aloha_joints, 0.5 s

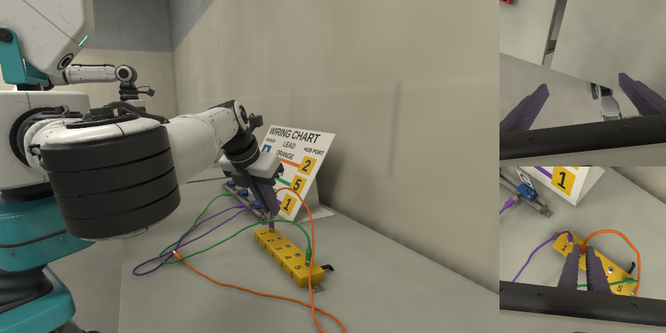R joints 88 104 -82 135 -103 65 33, 401 -406 117, 55 1 -84, 2 -100 0, 12. L joints -41 133 57 102 121 -90 45, 428 258 218, 0 0 -100, 0 -100 0, 128. Torso joints 332. Base. Camera -101 -761 363, 75 62 -23, 63 -77 -2
[-0.713, 2.313, 0.987, 1.783, 2.120, -1.565, 0.787, 1.00, 1.544, 1.820, -1.440, 2.358, -1.796, 1.141, 0.576, 0.10, 0.332, 0.000, 0.000, 0.000]

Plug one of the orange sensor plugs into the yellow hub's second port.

[-0.713, 2.313, 0.987, 1.784, 2.120, -1.565, 0.787, 1.00, 1.474, 1.930, -1.624, 2.283, -1.783, 0.711, 0.211, 0.00, 0.332, 0.000, 0.000, 0.000]
